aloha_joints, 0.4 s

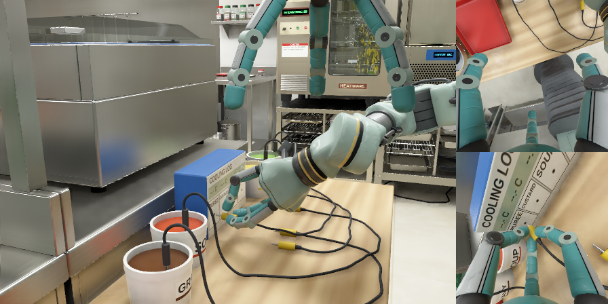R joints 71 38 -84 106 49 -96 -66, 655 -217 50, 79 -17 -59, -58 12 -81, 11, tips 0 -14 147, 12 7 146, -12 7 147. L joints 119 14 -97 75 -104 120 -69, 519 44 288, 0 0 -100, 0 -100 0, 142, tips 0 82 147, 71 -41 147, -71 -41 147. Torso joints 304. Camera 514 453 328, 21 -95 -24, -98 -22 -1
[2.074, 0.238, -1.697, 1.316, -1.809, 2.087, -1.204, 1.00, 0.000, 0.082, 0.147, 0.071, -0.041, 0.147, -0.071, -0.041, 0.147, 1.233, 0.667, -1.467, 1.845, 0.859, -1.683, -1.147, 0.08, 0.000, -0.014, 0.147, 0.012, 0.007, 0.146, -0.012, 0.007, 0.147, 0.304]

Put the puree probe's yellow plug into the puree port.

[2.074, 0.238, -1.697, 1.315, -1.809, 2.087, -1.205, 1.00, 0.000, 0.082, 0.147, 0.071, -0.041, 0.147, -0.071, -0.041, 0.147, 1.237, 0.661, -1.467, 1.822, 0.855, -1.663, -1.164, 0.00, 0.000, -0.014, 0.147, 0.003, 0.007, 0.142, -0.003, 0.005, 0.143, 0.304]
